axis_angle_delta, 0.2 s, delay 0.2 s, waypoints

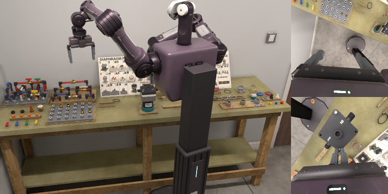R 457 -24 195, 0 -1 -100, 87 50 0, 7. L 314 467 497, 0 0 -100, 0 -100 0, 110. Base. Camera -1135 756 1064, 80 -36 -49, -41 -91 0

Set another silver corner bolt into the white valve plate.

right position: 0.0 0.0 -1.0; gripper: 0.0
left position: 0.0 0.0 0.0; rotation: 0.70 -0.71 0.00 0.1
base: 0.0 0.1 0.0
